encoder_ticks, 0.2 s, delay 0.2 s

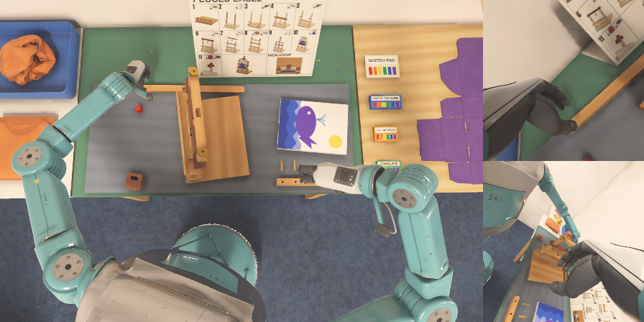R joints 91 51 -55 98 121 -85 -39, 437 -175 393, 2 15 -99, -4 99 15, 32, tips 15 24 124, 24 71 125, 6 71 125. L joints 68 54 -74 72 50 -49 48, 607 433 80, 0 -1 -100, -95 -31 0, 33, tips 15 -23 125, 24 -70 125, 7 -71 126. Torso joints 331. Base. Camera 290 -42 1154, 17 6 -98, 36 -93 0
3085,2629,1417,3165,3426,1077,1602,32,15,24,124,24,71,125,6,71,125,2817,2666,1201,2872,2614,1487,2596,33,15,-23,125,24,-70,125,7,-71,126,331,0,0,2048

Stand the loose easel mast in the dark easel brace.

3085,2628,1417,3164,3426,1077,1602,33,15,24,124,24,71,125,6,70,125,2797,2642,1202,2828,2592,1505,2621,33,16,-23,125,24,-71,125,7,-71,126,331,0,0,2048
